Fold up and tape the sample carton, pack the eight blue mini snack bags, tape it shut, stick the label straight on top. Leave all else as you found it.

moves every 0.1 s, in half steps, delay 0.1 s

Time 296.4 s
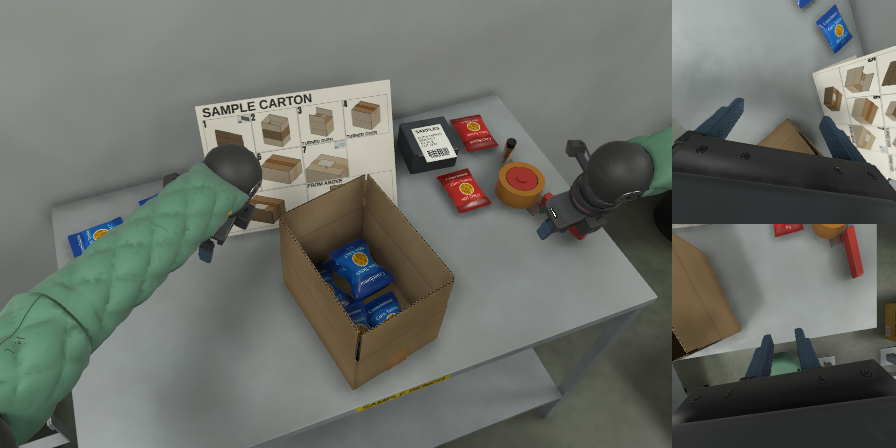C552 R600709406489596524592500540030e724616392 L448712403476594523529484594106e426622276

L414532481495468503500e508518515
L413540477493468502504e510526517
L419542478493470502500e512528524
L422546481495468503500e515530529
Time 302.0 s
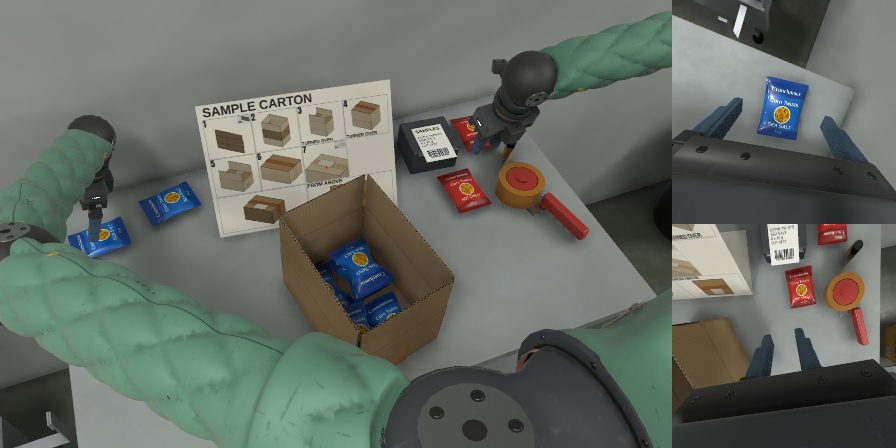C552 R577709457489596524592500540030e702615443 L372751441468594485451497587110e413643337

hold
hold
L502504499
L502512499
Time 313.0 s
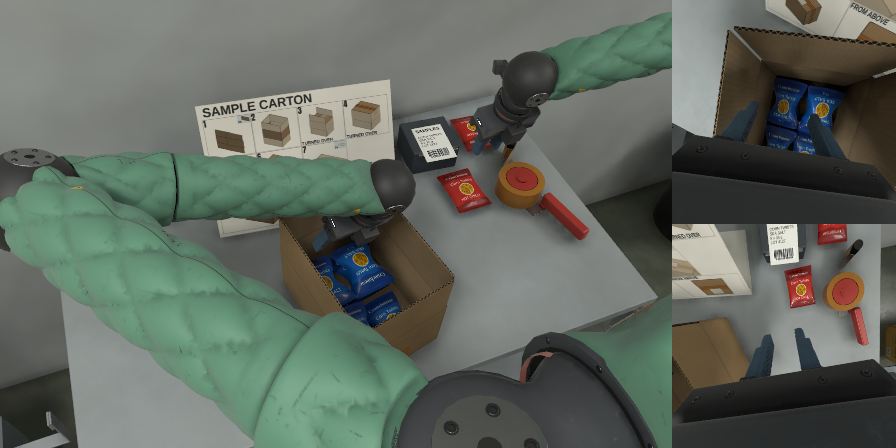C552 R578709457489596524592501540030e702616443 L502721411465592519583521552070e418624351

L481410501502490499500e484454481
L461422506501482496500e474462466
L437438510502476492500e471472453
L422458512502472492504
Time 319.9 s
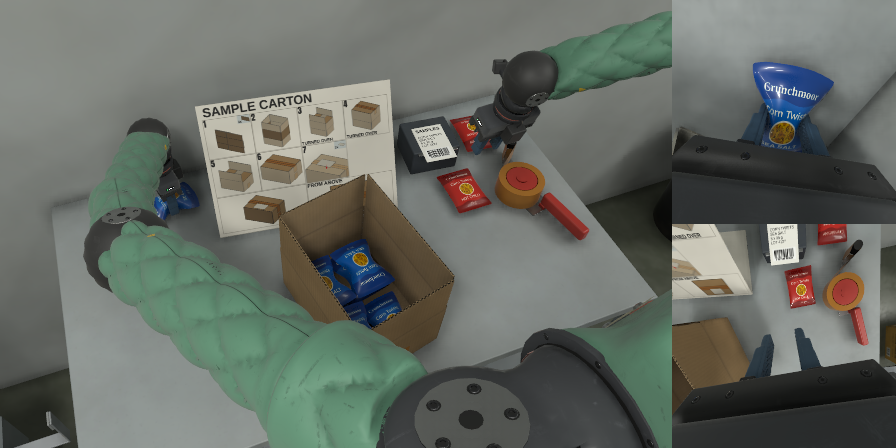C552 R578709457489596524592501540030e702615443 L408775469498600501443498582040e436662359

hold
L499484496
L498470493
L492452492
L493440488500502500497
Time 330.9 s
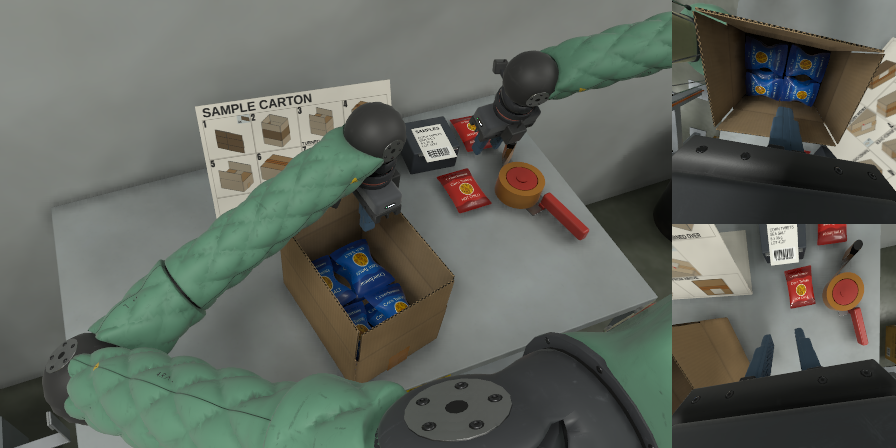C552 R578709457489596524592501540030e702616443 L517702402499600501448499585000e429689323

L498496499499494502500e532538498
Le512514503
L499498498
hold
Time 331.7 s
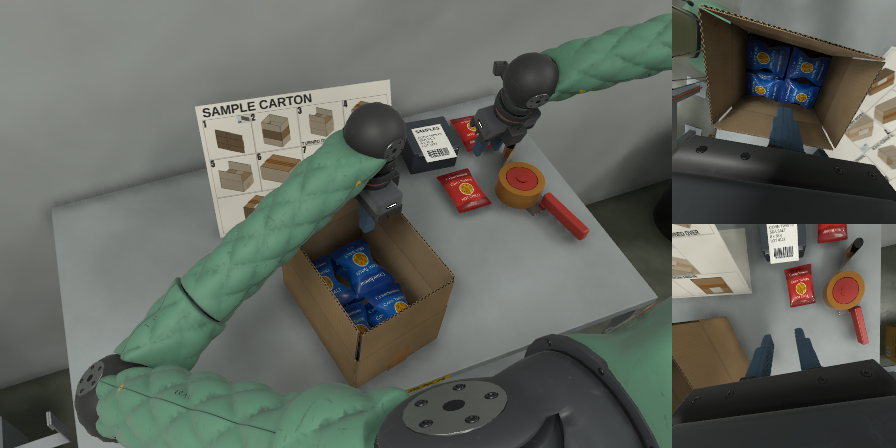C552 R579710454489597524592501540030e704615439 L519703399499600500445499584000e434694318

B449500500
B442500500
B441500500
B446500500
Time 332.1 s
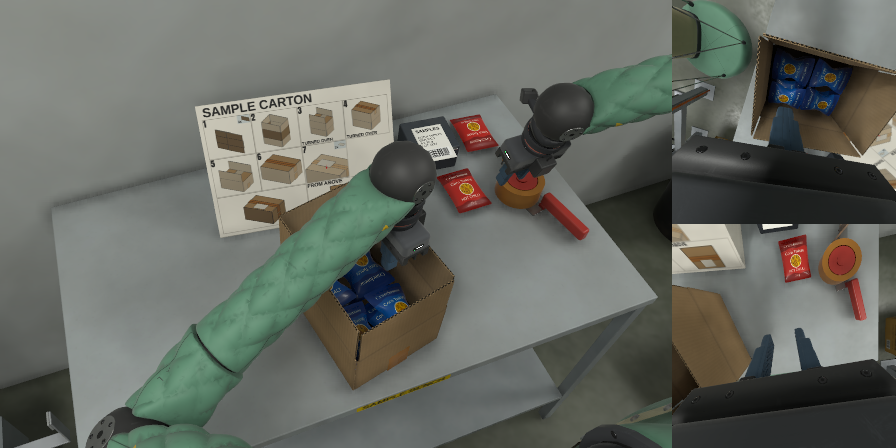C552 R589707430489596525592501540030e713615418 L529701375498600502446498584000e443694297

B455500500
B469500499
B484500499
hold
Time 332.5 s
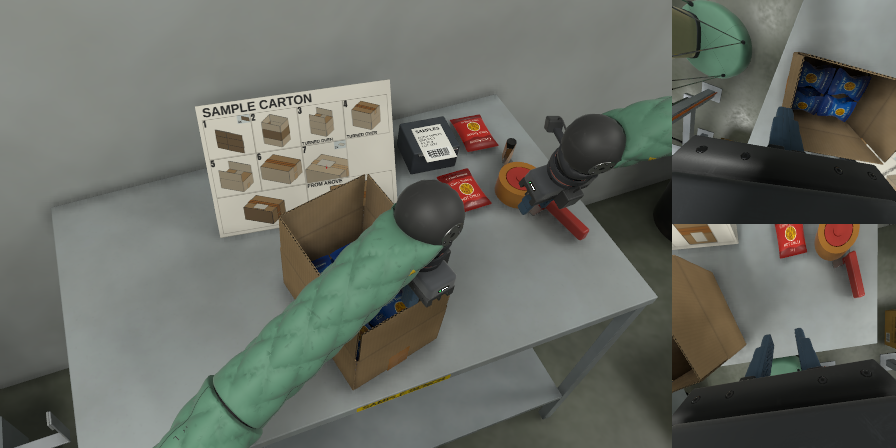C552 R594709419489596524592501540030e717616406 L534702365498600501446498584000e449694286

hold
hold
hold
hold
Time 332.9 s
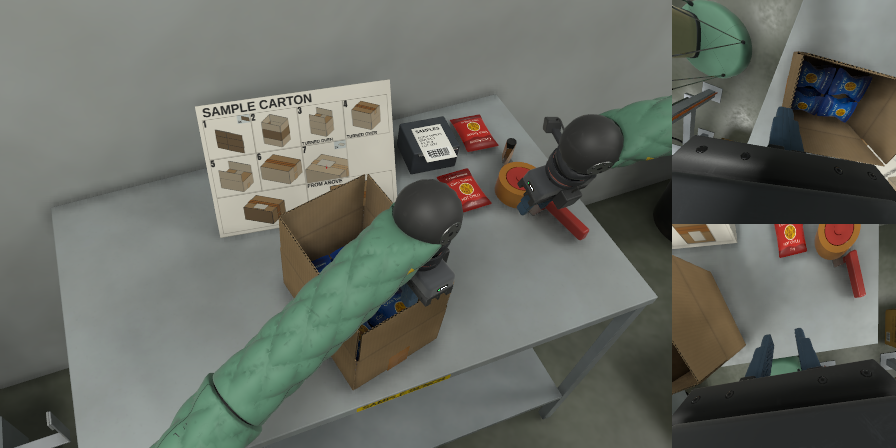C552 R594709420489596524592501540030e718616406 L533702365499600501446499584000e449694285

hold
hold
hold
R495498495500496500503 L494498507e494488507
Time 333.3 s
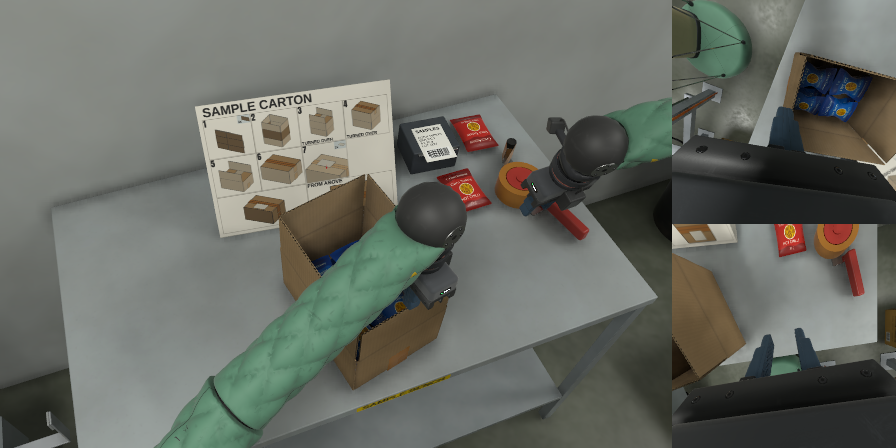C552 R594709419489596524592501540030e718616406 L534702365498600501446498584000e449694285

R493498488501490498497 L490498516e488476513
R489498480499484498500 L487498525e480462520
R484498475499480496497 L482500535e477454525
R480498468499476496497 L477498546500502500500e484460527
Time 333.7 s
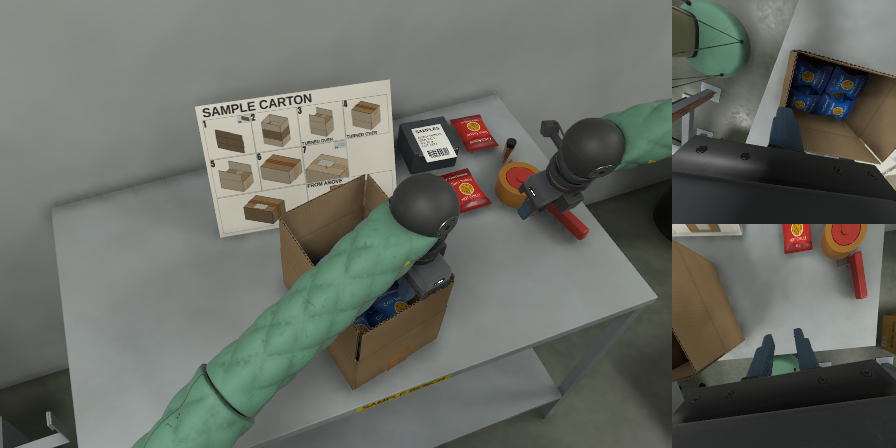C552 R592709417488597523587499549027e716615407 L531702370498600501446498584000e445687289

R474500464499472496500 L473498555
R472500464499468496500 L472498559
R473500462497466495497 L472500559502502501500
R475500462498468493500 L472500559
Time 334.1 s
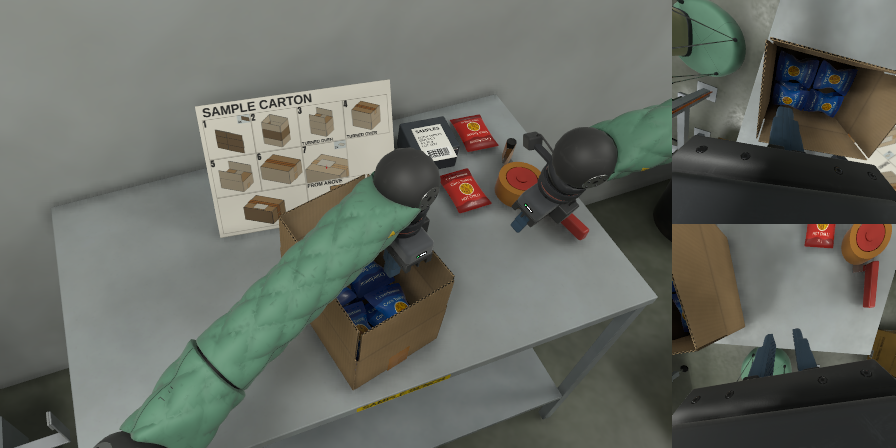C552 R587709410487597519574497567022e711615409 L526703382498600501447499585000e445683293

R473498462500468494497 L474498559
R473498462499468496500e460494516 L474498559501502498500
R475498462497468495497e458492516 L472500559
R474498464497468495500e458494516 L470500558502502501500
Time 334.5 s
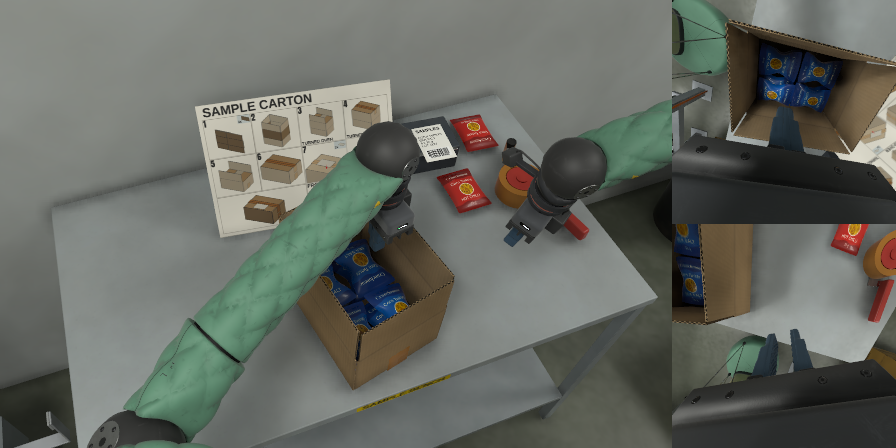C552 R581710403487598515557495582016e704613412 L520703395499600500448499585000e446681299

R474498464497468495497 L472498559
R474498464499468496500 L474498557
R474500464500468494497 L474498559502502501500
R473500462498468493500 L474500559
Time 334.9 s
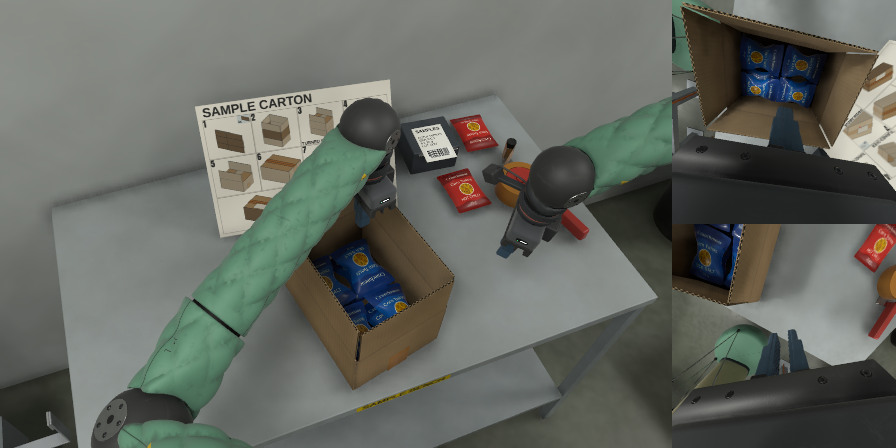C552 R576710396488599511536494593010e697612414 L514703408499600501449499586000e448678305

R473500462497468495497 L473500561
R472502464499468496500e449496513 L472498559500502500500
R472502464499468496497e447494513 L472496559
R469502463497468495500 L472498559
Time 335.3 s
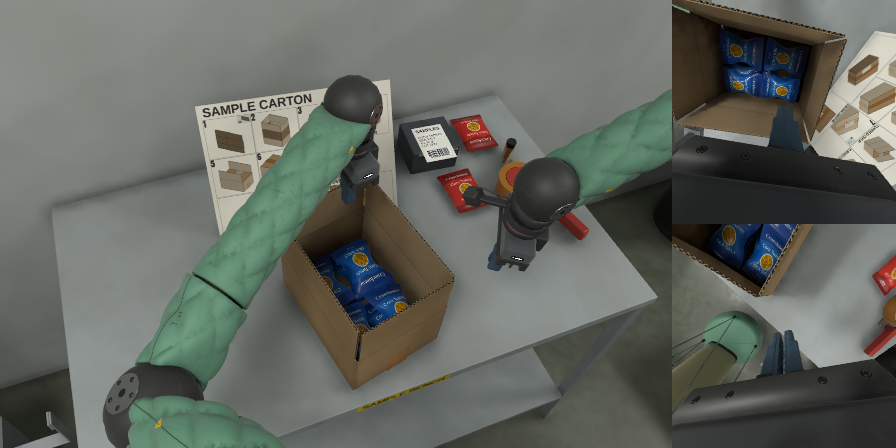C552 R570711389489599507514495599000e687610417 L508704421499600500450499587000e451674312

R469504463498468493500 L472502559502502501500
R464502465500466494500 L472502559
R464506465499468496500 L477508556
R462510465497468495500 L478520552502502501500
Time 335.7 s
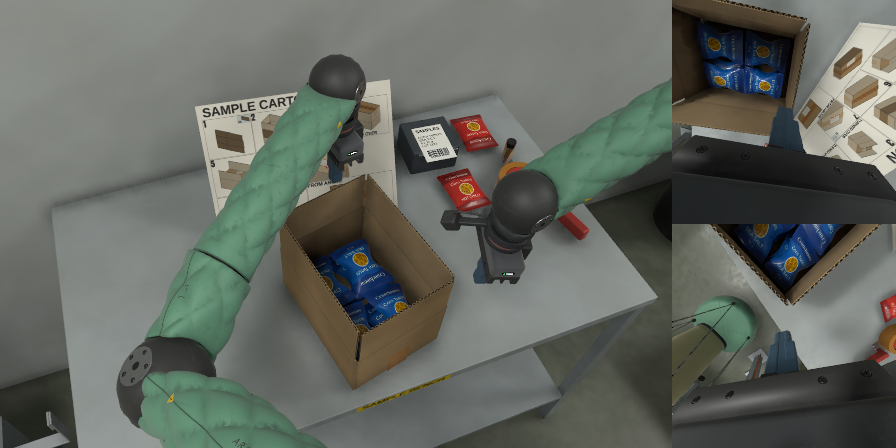C552 R562712382492600503490496599000e676611419 L503705434499600501451499587000e455671319

R459512468497468495500e430502508 L482530545
R453514469497468495500e422506506 L489546524
R450516472499468496500e422510504 L497556505
R448518469499468496500 L502558492
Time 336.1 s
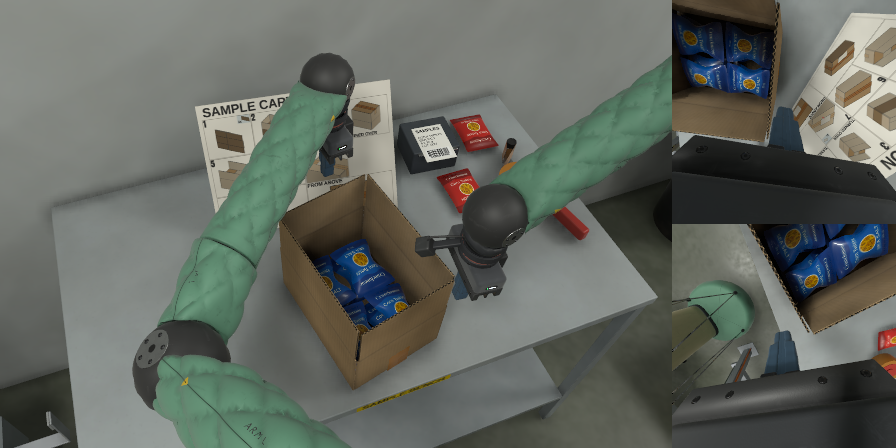C552 R553716377496600500467498594000e661611420 L500715440499600501452499588000e458673321

R448514471499468496500 L505546491
R455520475499472496500 L505534491
R465524484499478496500 L503524495
R479526494 L503510497
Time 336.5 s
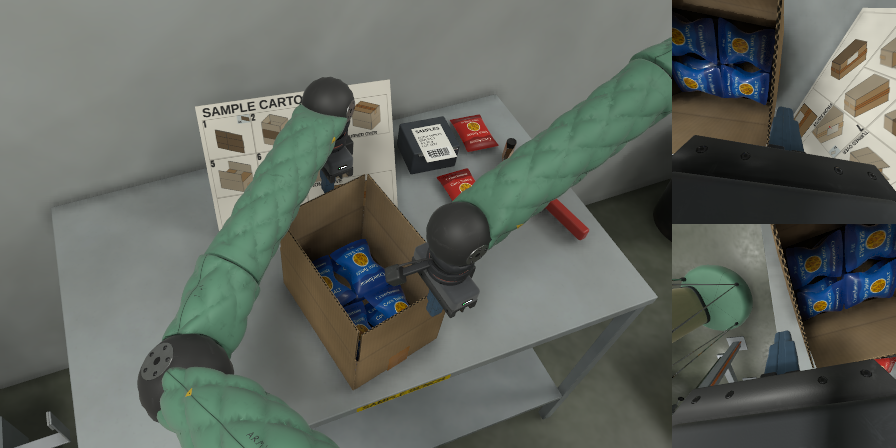C552 R543720372499600499449500586000e647614420 L500723439499600501452498588000e459676320

R489522501
R499514504
R502502501
hold
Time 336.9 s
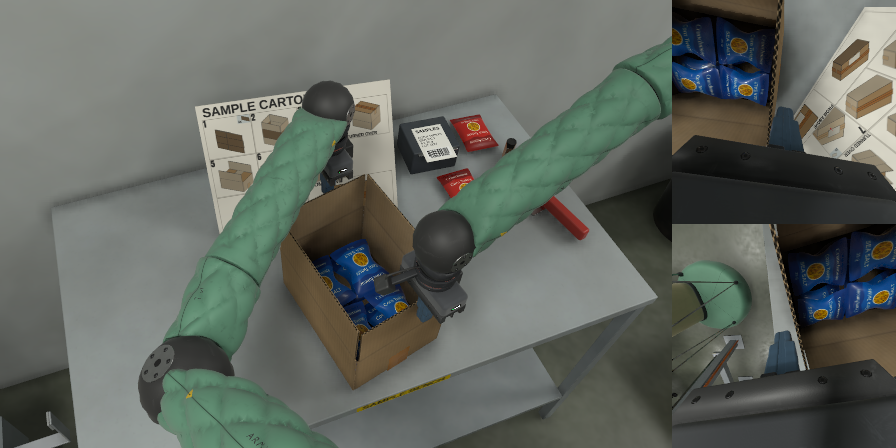C552 R541724373500600499448501585000e645616420 L501724439499600501452498588000e459677320

hold
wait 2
R502498499 L504498499
R504498501
hold
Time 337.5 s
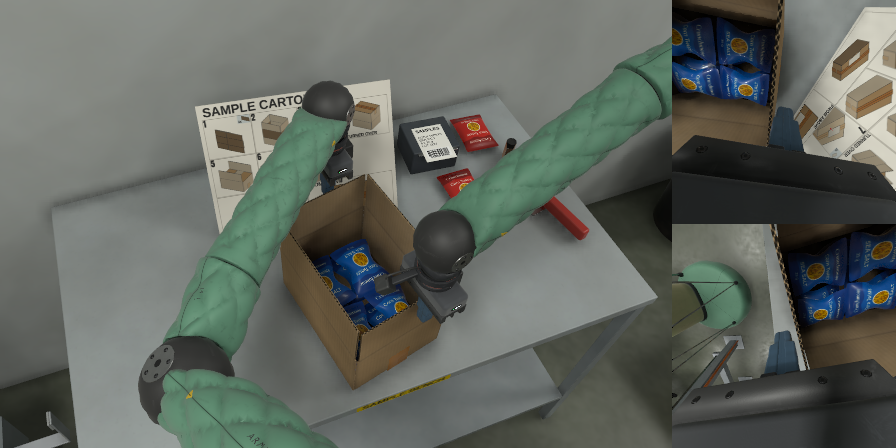C552 R541724373500600499448501585000e645616420 L501724439499600501452498588000e459677320

R504498499
hold
L502496499
R498498499 L505496495
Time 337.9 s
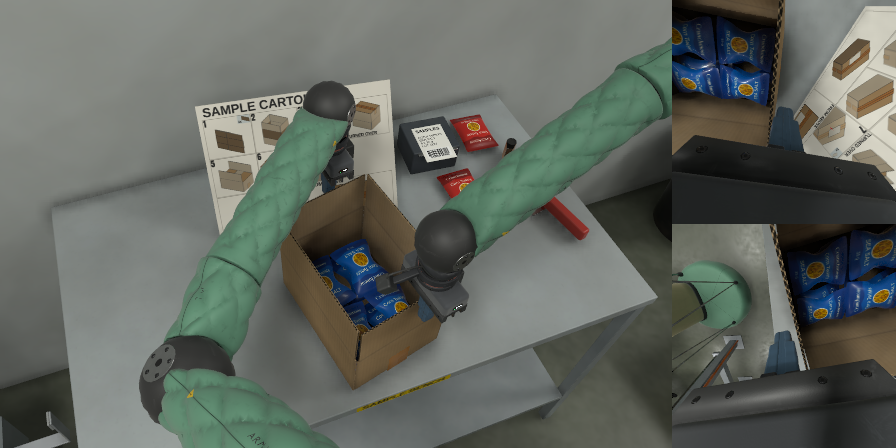C552 R542724373500600499448501585000e646616420 L501724439499600501452498588000e459677320

R495500505 L509496488
R491500510 L512496480
R490500514 L512496480
R490498516 L512496478
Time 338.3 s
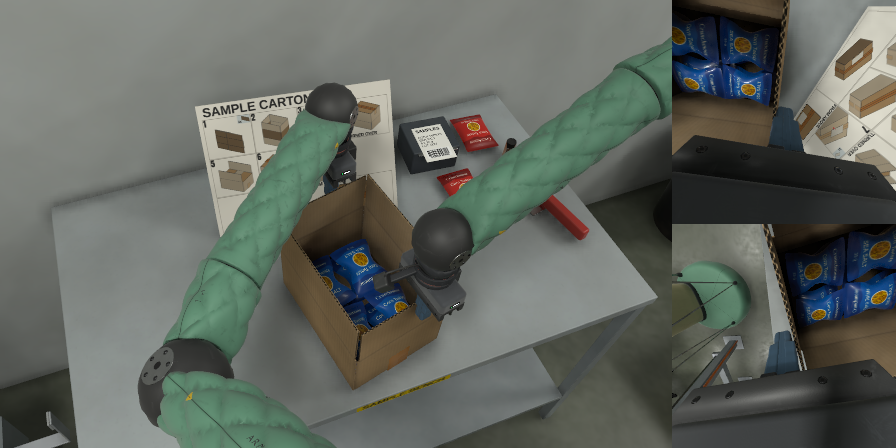C552 R540724375500600499448501585000e645616420 L502724437499600502452498587000e458678318

R489500518e492500500 L514496477
R488502522 L516500473
R487506525 L518504470
R486512527 L520508470
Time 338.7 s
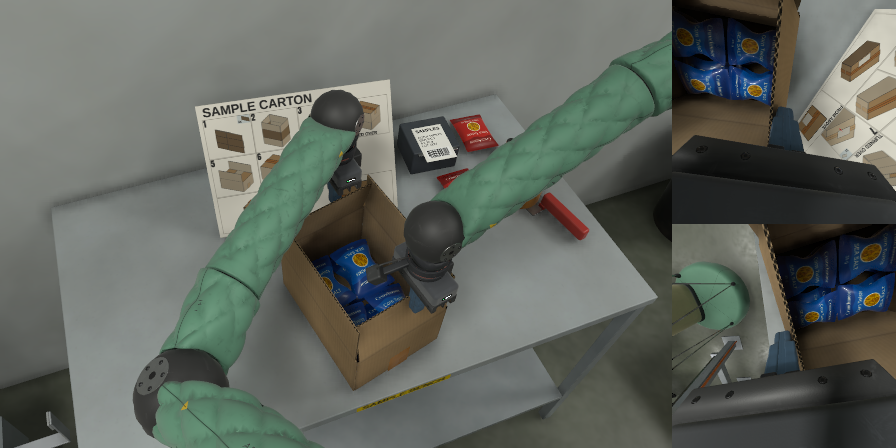C552 R537725379500600499448501585000e644616420 L505724432498600502451497587000e456680315

R486518527 L522514471
R487524525 L520520472
R490528522 L517524476
R491532518 L514528479
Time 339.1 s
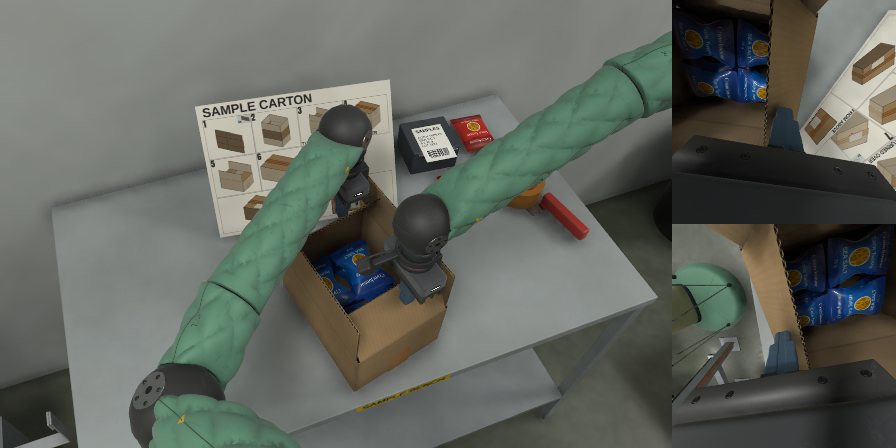C552 R534729384500600499448501585000e642619420 L508727427498600502451497587000e456683312

R494534515 L513534483
R495534511 L509538488e515510498
R498536508 L506538491
R499536504 L504536493
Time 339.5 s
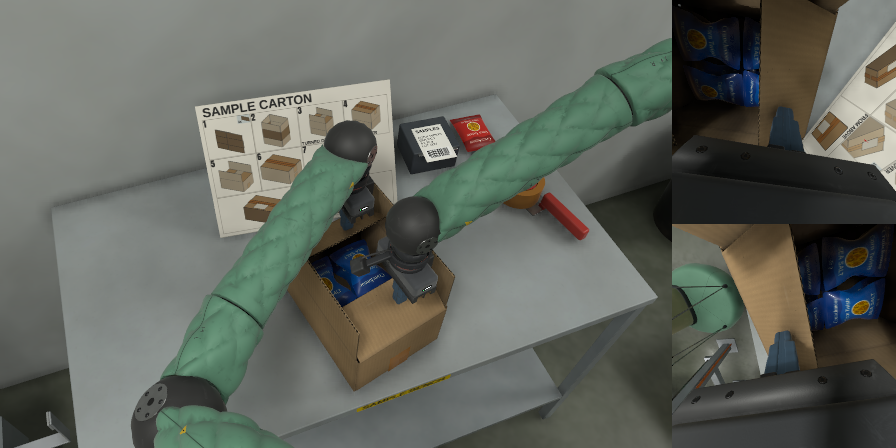C552 R532735387499600499448501585000e640622419 L510734424499600501452498588000e457685310

R502536501 L502536492
R502532499 L501532496
R505532495 L500532500
R505530495 L500530500
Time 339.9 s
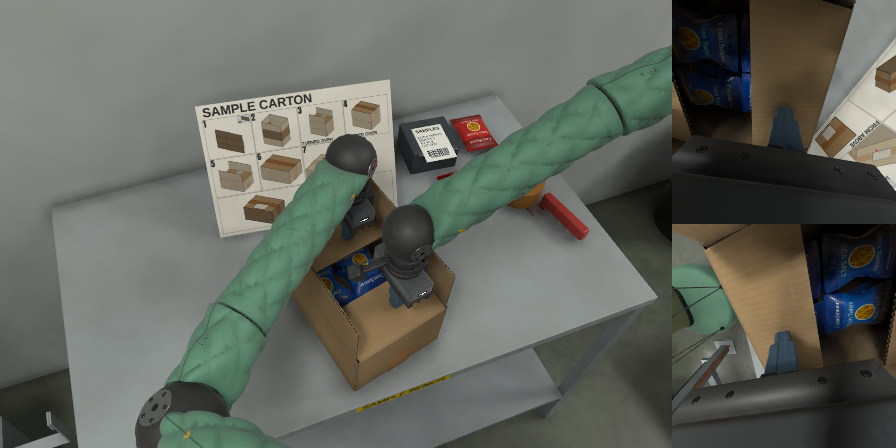C552 R532741388499600499448500585000e639627419 L511741423499600501452499588000e458688308

R505522495 L500522500
R503520497 L500518500
R505520495 L500518500
R505522495 L500520500
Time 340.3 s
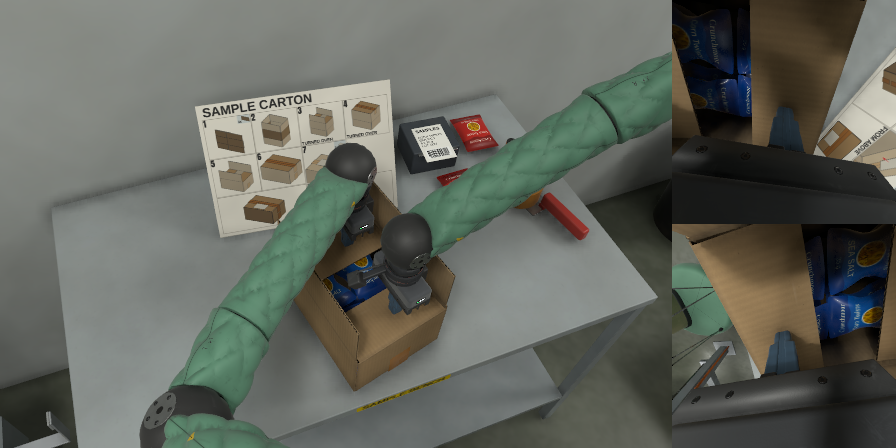C552 R532746387499600499448500585000e638629418 L511745423499600501452498588000e459689308

R505520495 L500520500
R503516497 L499518502
R502514499 L499516502
R505512497 L500514500
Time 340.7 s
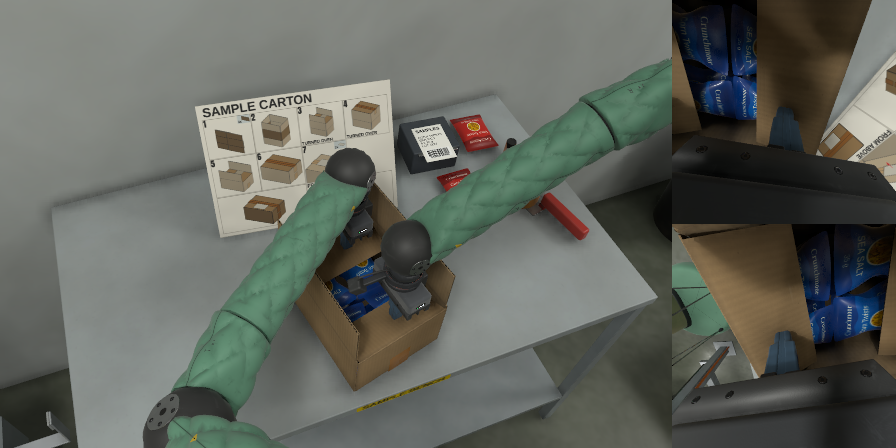C552 R532749387500600499448501585000e638632418 L510748424499600502452498588000e460690308

R505510497 L502512501
R505508497
L502506499
hold
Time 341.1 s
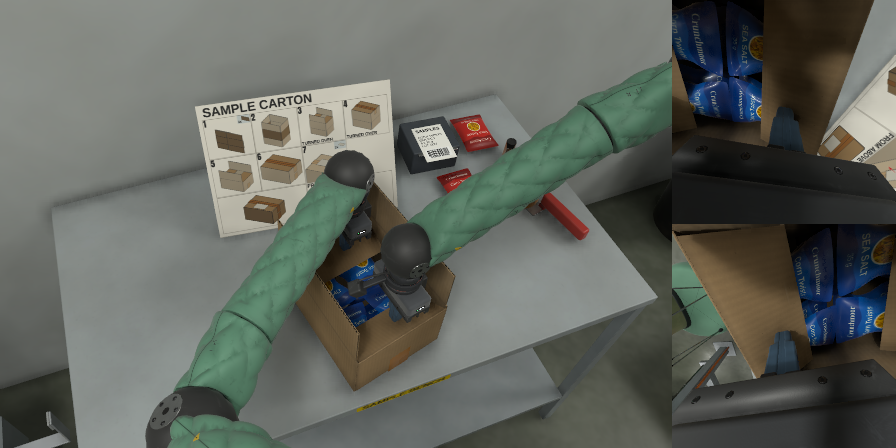C552 R532751387500600499448501585000e638632418 L510750424498600502452498588000e460690308

hold
L503502497
R504496499 L503498497
R505486497 L502492499
